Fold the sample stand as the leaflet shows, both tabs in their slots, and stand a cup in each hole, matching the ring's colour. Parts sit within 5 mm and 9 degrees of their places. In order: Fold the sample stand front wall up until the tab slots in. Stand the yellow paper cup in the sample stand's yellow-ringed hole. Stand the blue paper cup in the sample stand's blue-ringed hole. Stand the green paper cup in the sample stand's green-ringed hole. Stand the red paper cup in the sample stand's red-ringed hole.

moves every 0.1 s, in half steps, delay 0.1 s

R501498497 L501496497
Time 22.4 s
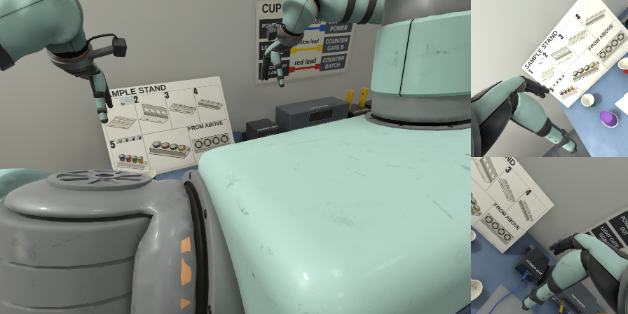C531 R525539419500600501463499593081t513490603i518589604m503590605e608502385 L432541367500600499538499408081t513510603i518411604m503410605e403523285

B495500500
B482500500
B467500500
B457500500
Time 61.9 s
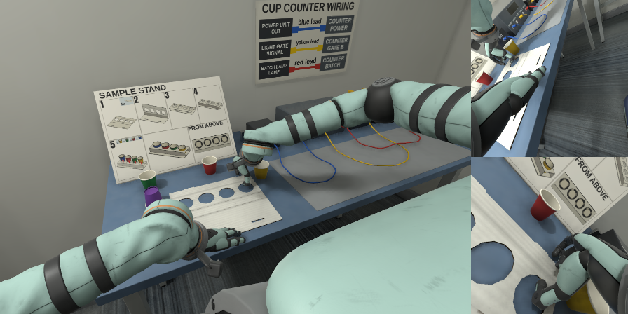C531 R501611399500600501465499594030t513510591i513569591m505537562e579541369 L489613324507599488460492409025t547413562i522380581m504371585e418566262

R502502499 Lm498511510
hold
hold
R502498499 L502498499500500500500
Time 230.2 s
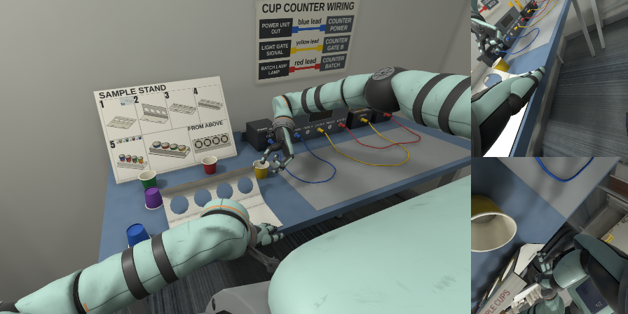C531 R521590386425532443565546440012t513522604i513557605m505536563e580536370 L511614327508599491460495409025t546413562i522380581m504371585e431578277

R492506507484522520500
R492506507483524518500
R492506507485524518500
R493504504489520516500
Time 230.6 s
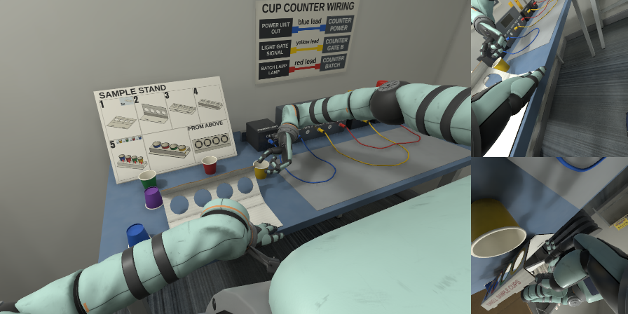C531 R518591388412514454547546424012t513522604i513557605m505536563e584543370 L511614327508599491460495409025t546413562i522380581m504371586e431578277

R495502504491514511500 Lm495511510
R497500503496508506500
R499498498499502503500
hold
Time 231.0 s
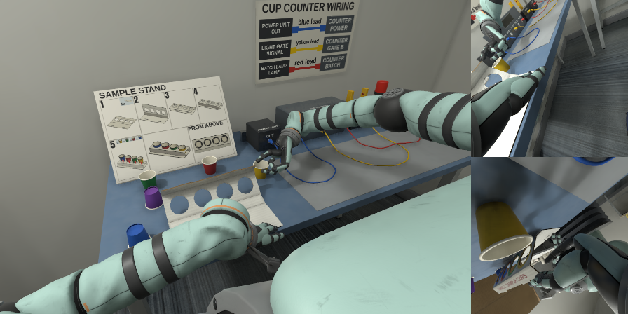C531 R517592389408505462537545418012t513522604i513557605m505536563e587547370 L511614327508599491460495409024t546413562i522380581m504371586e431578277

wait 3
R499498498
R499498496 Lm495510510
hold
hold
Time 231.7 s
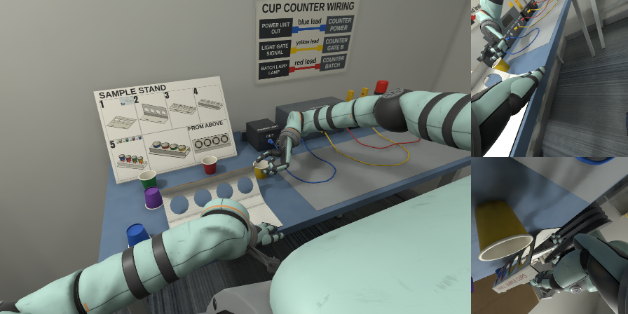C531 R517592389408505461537545418012t513522604i513557605m505536563e588547370 L511614327508599491460495409024t546413562i522380581m504371586e431578277

R497498497
R492496494t500503500i500498500m500500499 Lm495510509
R489496493t501511498i501490498m500500498
R487498494t500502500i499497500m500500499
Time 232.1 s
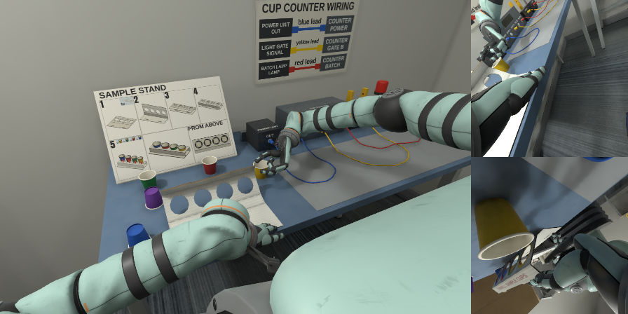C531 R516592388408505461537545418011t513523604i513557605m505536563e587547370 L511614327508599491460495409025t546413562i522380581m504371586e431578277

R485496492t500504499i500497499
R482496491t499497501i499502501m500500501
R484496491t500501500i500499500 Lm495510510
R485496492500502500500t501506499i501494499m500500498
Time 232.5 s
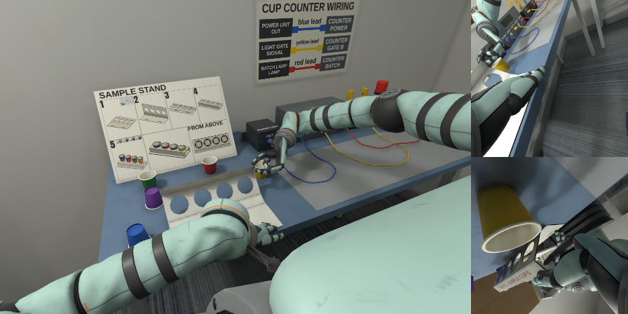C531 R513591387408505461537545418004t513528603i513552604m505536562e585547369 L511614327508599491460495409025t546413562i522380581m504371585e431578277

R489496493t500500501i500501500m500501500
R494496494t500505499i500496499m500500499
Rt499496501i499503501m500500502
Rm500500501
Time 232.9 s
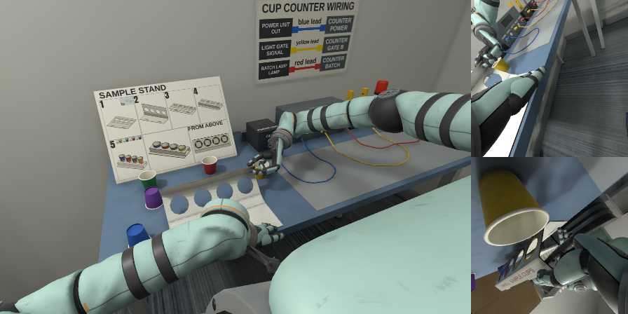C531 R510591386408505462536545418001t513530604i513550604m505537561e585547369 L511614327508599491460495409025t546413562i522380581m504371585e431578277

R501498497
hold
Rt500503500i500499500
Rt500505500i500496500 Lm495511510
hold
